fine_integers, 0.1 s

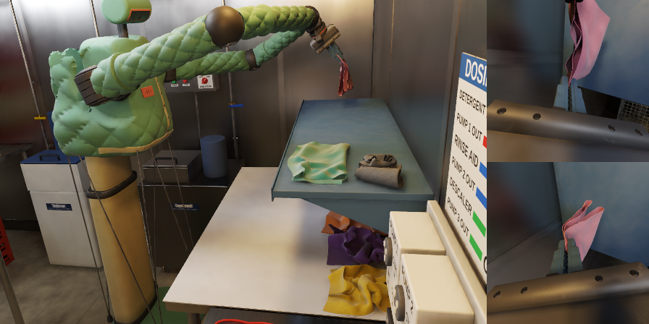R 897 236 1462, 57 25 -78, -77 -18 -62, 3. L 886 363 1464, 62 -18 -76, -76 11 -65, 3. Base. Camera 1009 -1454 1646, -29 89 -34, 96 29 -8
89707,23566,146194,-20058,15268,-4299,344,88612,36261,146435,-16941,20127,-8031,256,0,0,0

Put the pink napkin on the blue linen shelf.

93359,24255,145969,-20006,15231,-4328,78,92333,36902,145985,-16916,20062,-8046,85,-4,1,1
